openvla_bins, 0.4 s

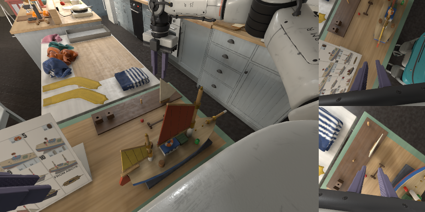R 0 -149 603, -1 68 73, 84 40 -36, 36. L -214 140 223, 13 47 87, 89 33 -31, 24. Base. Head -32 47. Camera 577, 0 -68 -73

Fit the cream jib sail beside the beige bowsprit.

144 119 152 127 163 164 59 128 128 128 128 128 128 48 128 128 128 128 128
